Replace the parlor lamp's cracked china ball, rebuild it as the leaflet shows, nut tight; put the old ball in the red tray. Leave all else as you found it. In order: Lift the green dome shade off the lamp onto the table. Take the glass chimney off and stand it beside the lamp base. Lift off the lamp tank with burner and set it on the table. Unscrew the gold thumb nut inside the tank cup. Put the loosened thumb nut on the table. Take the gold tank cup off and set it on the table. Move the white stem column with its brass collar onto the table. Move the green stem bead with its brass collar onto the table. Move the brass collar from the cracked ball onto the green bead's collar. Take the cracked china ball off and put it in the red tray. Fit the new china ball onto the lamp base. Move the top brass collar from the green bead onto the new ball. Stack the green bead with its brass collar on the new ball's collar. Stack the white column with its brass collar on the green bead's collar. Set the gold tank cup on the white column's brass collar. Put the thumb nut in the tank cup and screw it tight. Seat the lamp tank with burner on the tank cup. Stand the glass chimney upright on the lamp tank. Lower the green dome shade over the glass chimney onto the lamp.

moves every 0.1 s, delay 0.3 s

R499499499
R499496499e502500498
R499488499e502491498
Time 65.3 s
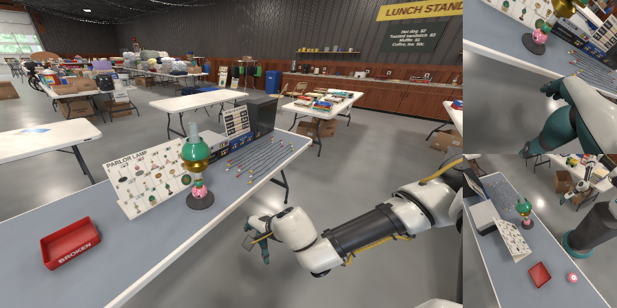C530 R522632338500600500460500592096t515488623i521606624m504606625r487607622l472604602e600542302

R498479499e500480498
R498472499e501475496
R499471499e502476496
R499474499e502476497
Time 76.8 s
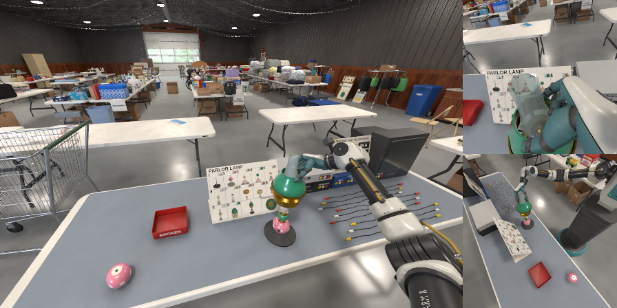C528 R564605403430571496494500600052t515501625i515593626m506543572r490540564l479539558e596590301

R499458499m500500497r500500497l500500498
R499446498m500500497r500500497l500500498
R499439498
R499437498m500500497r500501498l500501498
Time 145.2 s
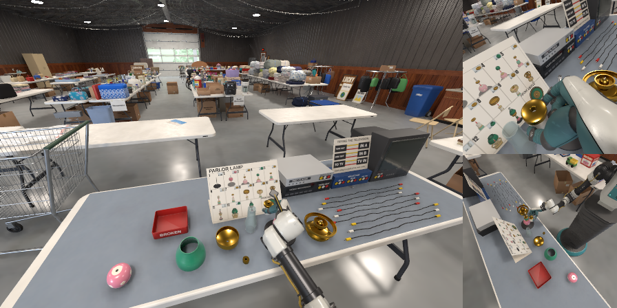C528 R540647393453565560578500562019t515522624i515567625m507545563r490542556l478542551e564637273

R479550491
R480550491
R486546494
R492541496
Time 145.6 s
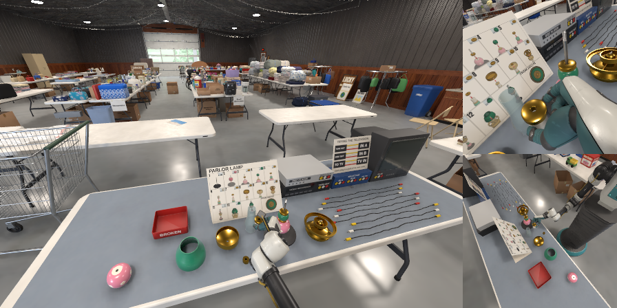C528 R531667389453565560578500562019t515522624i515567625m507545563r490542556l478542551e552641266

R497530498
R499520498
R500508499
hold
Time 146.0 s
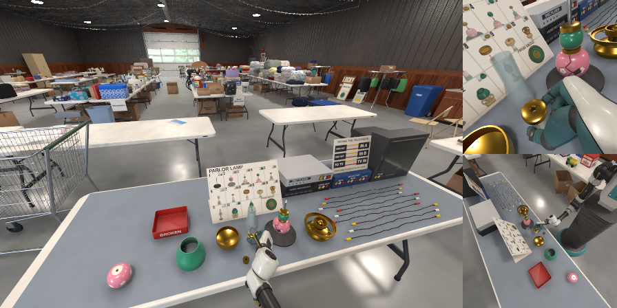C528 R525686387453564560578500562019t515522624i515567625m507545563r490542556l478542551e545642266

hold
hold
hold
Rt501512498i502487497
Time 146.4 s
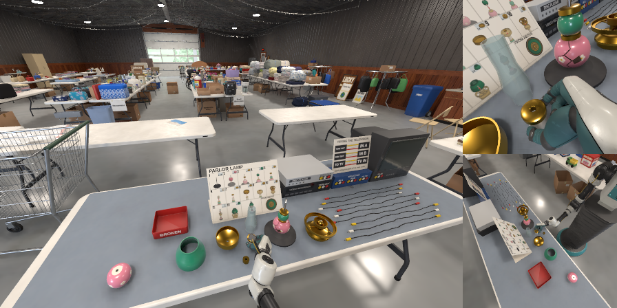C528 R525691387452564560578500562019t516522624i515567625m507545563r490542556l478542551e545642267

R500498499t500504499i500496499
R500497498t500499500i500501500
R501495498t500497500i500503500
R503488495t500495500i500505500
R507479491t500483500i500520500m500499505r500500503l501498502
R514469486t500483500i500520500m500499506r500499504l500499503
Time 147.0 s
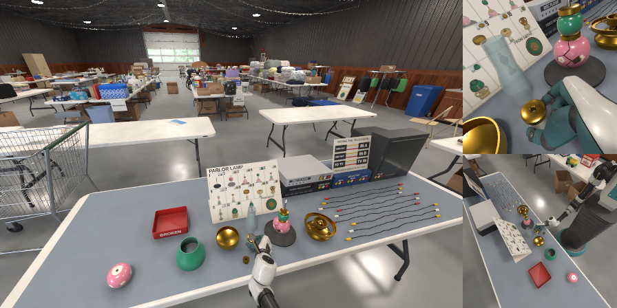C528 R525691387453564560578500562021t515520624i515568625m507545563r490542556l478542551e545642267

R522462483t500490500m500500506r500498507l501498506
R534463485i500504500m499500506
R544468489m499500505r500499505l500500503
R550472493499500499500m500499504r500500502l500500502
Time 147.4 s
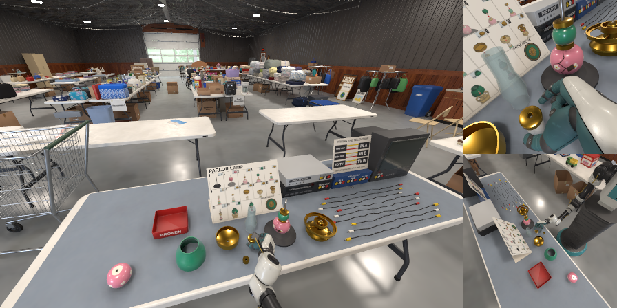C528 R528684383452564560578500562043t515506624i515585626m507544567r490542559l478540553e549642262

R552473494m500500502r500500502
R552472494499501499500
R549473496499501499500l501500501
R541476505499500499500
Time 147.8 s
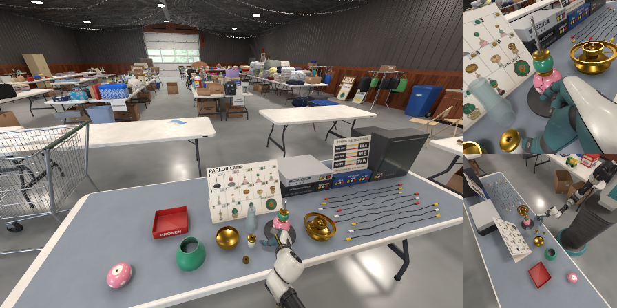C528 R542673379452564560578500562048t515504624i515590626m506544573r490540565l478540558e567639257

R531481517499500499500
R518487534499500499500
R506494547499500498500
R494503549
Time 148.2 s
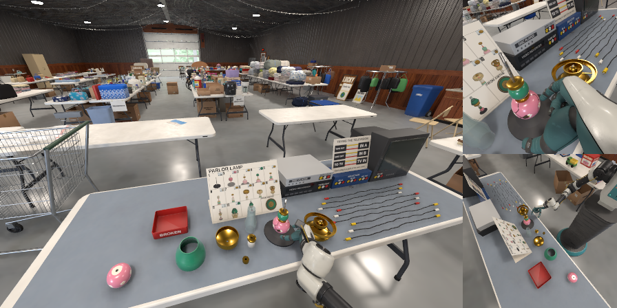C528 R563662378453566559578500562048t515504624i515589626m506544574r490540566l479539559e591624258

R487511543
R485515529
R487515518
R491510508
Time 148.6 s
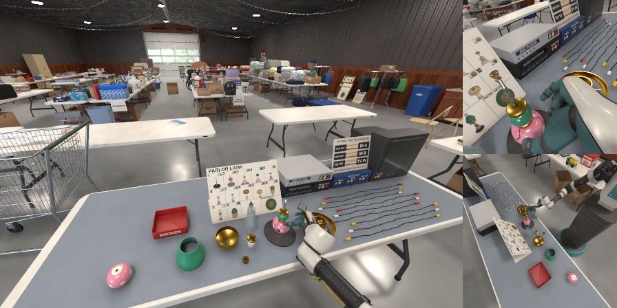C528 R568660393454567558578500562048t515504624i515589626m506544574r490540566l479539560e586626271

hold
hold
hold
hold
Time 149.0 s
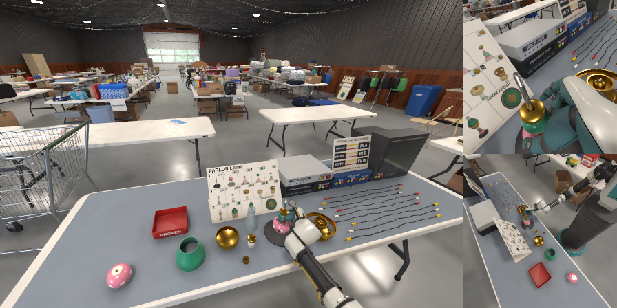C528 R564666402454568558578500562048t515504624i515589626m506544574r490540566l479539560e573630278

Rt500506500i501496500
Rt500512500i501490500
Rt500512500i500490500
Rt500511500i500489500
Rt500502500i500498500
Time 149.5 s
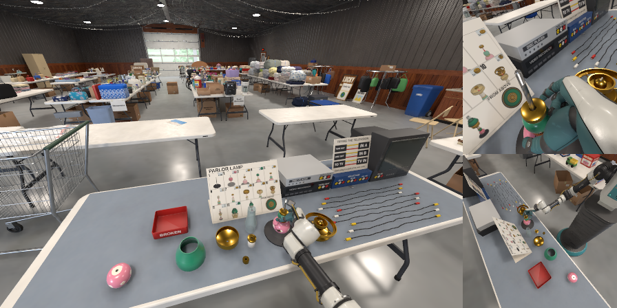C528 R563666402454568558578500562044t515507624i515587626m506544574r490540566l479539560e573631278

Rt500507499i500494499m500500498r500501498l500500498
Rt501513498i501487498m500500497r500500497
Rt501516497i502485497m500500497l501500497
R500496500t501518497i502482497m500500497r500500497
R500487499t501518497m500500497r500500497l501500498
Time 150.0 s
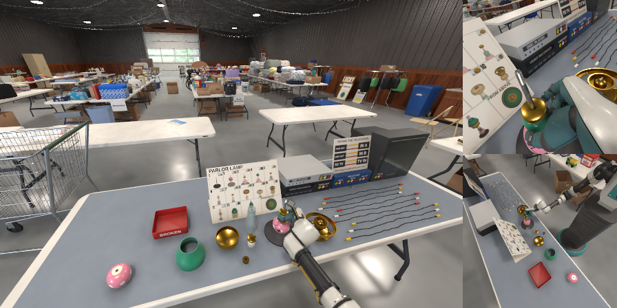C528 R563666402454568558578500562030t515516624i515578626m506544573r490540565l479539558e573631278

R499474499500500500500m500500497r500500497l500500498
R499458499m500500497r500500497l500500498
R499446499
R499438499m500500497r500501497l500501498
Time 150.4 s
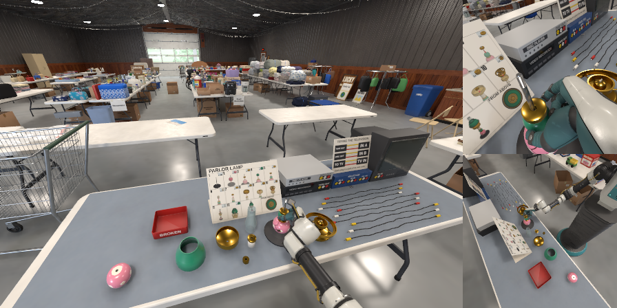C528 R563664402455568558578500562029t515517624i515577625m506544569r490540562l479539556e573630278

R499437499
R498442497m500500497r500501498l500501498
R495451494500501500500
R488469484500502500500
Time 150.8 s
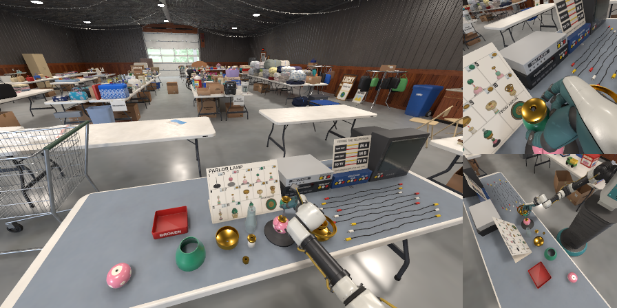C528 R563643402455568558579500562029t514517624i515577625m506544565r490540558l479540553e581625280

R481489474500503500500t503518497m500501499r500501499l500501499
R476513466499505500500
R474530465500506500500
R477544469500506500500r499501499
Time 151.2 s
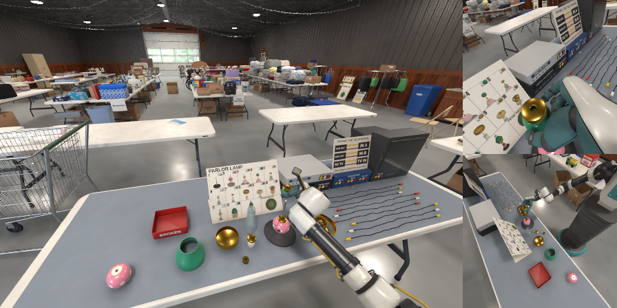C528 R561628398456568559580500560029t514517624i515577625m506544563r490541557l478541552e588618282

R481552475500506500500
R484555479500506500500
R485555480500506500500
R485555480500506500500
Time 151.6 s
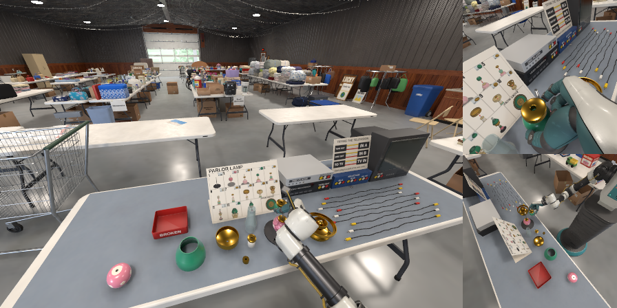C528 R553638387460568561584500555029t515517624i515577625m506545563r490542556l478542551e579629272

R485555479500506500500
R485556479500506500500
R486554480500506500500
R489551485500505500500
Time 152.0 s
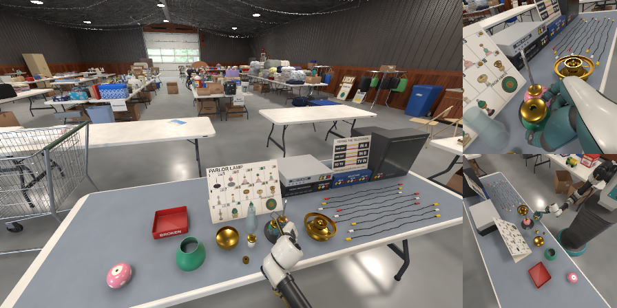C528 R547663379466568565588500547029t515517624i515577625m506545563r490542556l478542551e564639260

R493546491
R497534497
R499522499
R500510499
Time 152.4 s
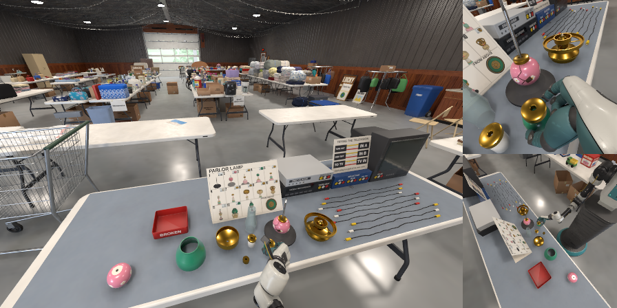C528 R542685372471568567592500540029t515517624i515577625m506545563r490542556l478542551e553643253

hold
hold
Rt501514498i501487498
R500497499t500505500i500496500
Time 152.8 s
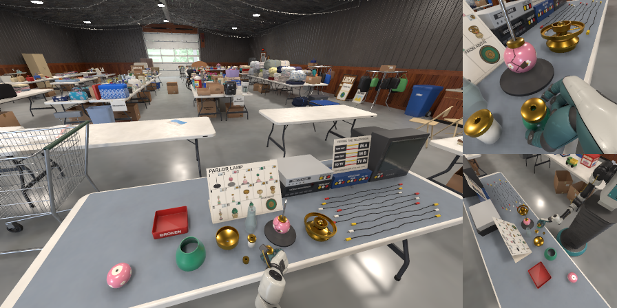C528 R542693372471568567592500540029t515517624i515577625m506545563r490542556l478542551e551643254

Rt500499500i500501500
R500495498t500497500i500503500
R502488494t500495500i500505500
R504479490t500487500i500512500m500499505r500500503l500498504
R508469488500499500500t500490500i500509500m500499506r500499504l500499503
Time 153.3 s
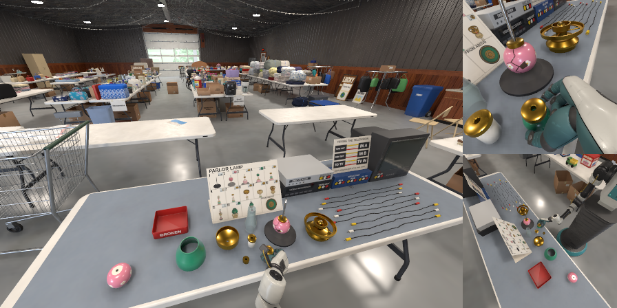C528 R542693372471568567592500540031t515516625i515578626m506545563r490542556l478542551e551643254

R511463491499497500500m500500506r500498507l501498506
R517461505498492499500t500499500m500500506r500500504l501500503
R523462522498486498500m500500505r500500504l500500503
R528466535497482497500m500500504l500500502
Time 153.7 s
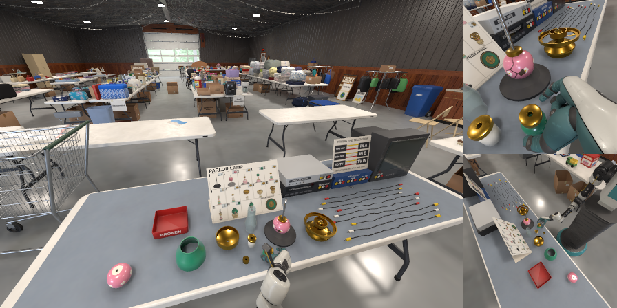C528 R544686369471568567592500540047t515505625i515589626m506544567r490542559l478540554e555642250

R530469541496481497500m500500502r500500502
R532475544496481497500r500500502
R533480545496481497500l501500501
R531485543497483497500r500499501
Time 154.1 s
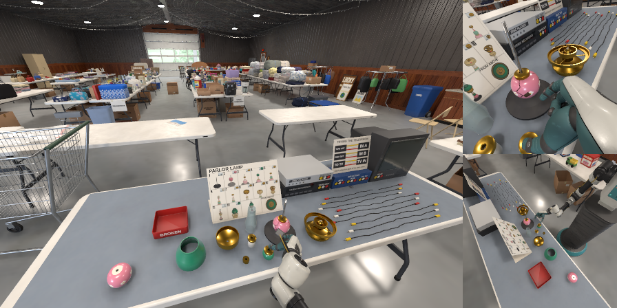C528 R553672375462571559584500555048t515504625i515590626m506544573r490541564l478540558e571637255

R525490539498485497500
R511503530498490498500
R497514522499495499500
R487520515
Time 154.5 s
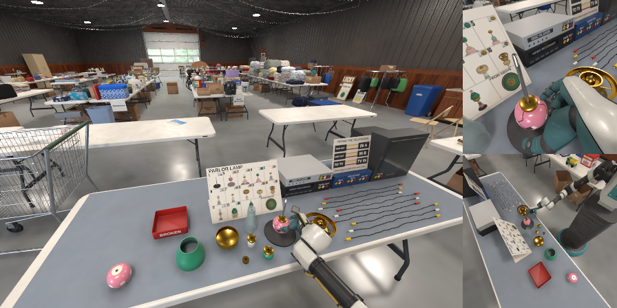C528 R564664391451575544567500574048t515504625i515590626m506544574r490541566l479539559e586625272

R485518510
R490511505
hold
hold
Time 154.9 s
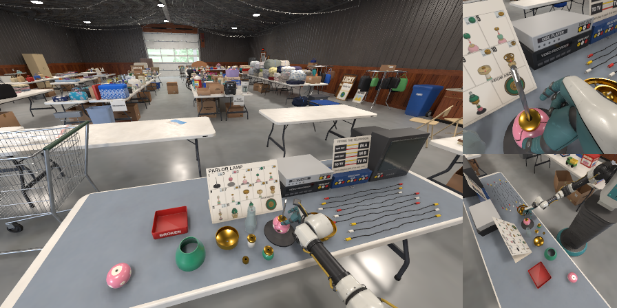C528 R566668401448576538559500580048t515504625i515590626m506544574r490540566l479540559e579626281

hold
hold
hold
hold
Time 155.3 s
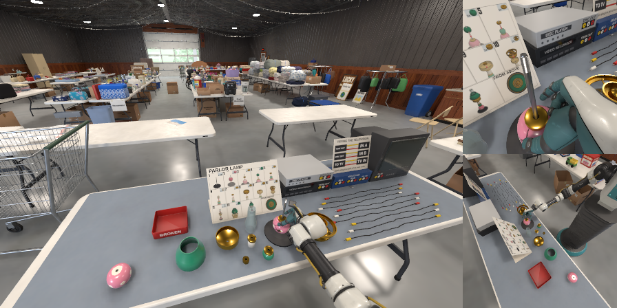C528 R564672403448577538560500580048t515504625i515590626m506544574r490540566l479540559e575627283

R498498498
hold
hold
hold
Rt500511500i500489500
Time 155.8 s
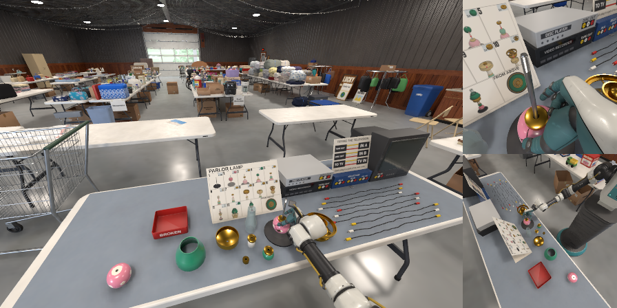C528 R563672402448577538560500580048t515504625i515590626m506544574r490540566l479540559e575627283

hold
Rt500510500i500489500
Rt500509500i500488500
Rt500509500i500493500
Rt500509500i500494500
